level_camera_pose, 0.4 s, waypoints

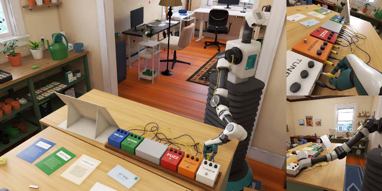R 378 999 1072, -14 93 -33, -84 7 54, 2, tips 15 35 125, 16 59 126, 6 45 64, -10 43 57, -22 41 52. Base. Camera 1051, 0 48 88, 100 0 0
R594750518486593467416507554002t500500500i500500500m500500500r500500500l500500500 B500500500

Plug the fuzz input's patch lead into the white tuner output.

R594750517486593467416507554000t501507498i501492497
